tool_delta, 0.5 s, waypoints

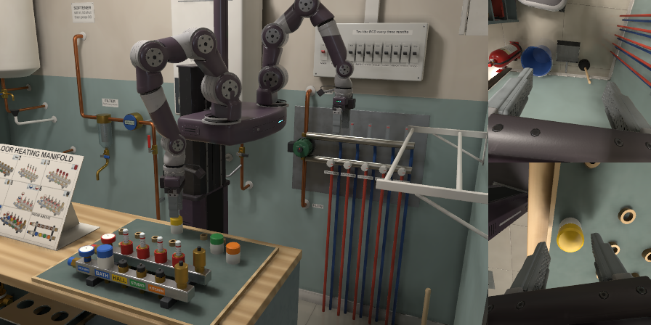R -219 555 1363, 0 100 0, -5 0 -100, 57. L 377 351 1712, 0 100 0, 50 0 87, 94. Base. Camera 1505, 0 28 96, 100 0 0

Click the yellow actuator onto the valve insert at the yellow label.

R500500534 L500500500500500500500 B500500500
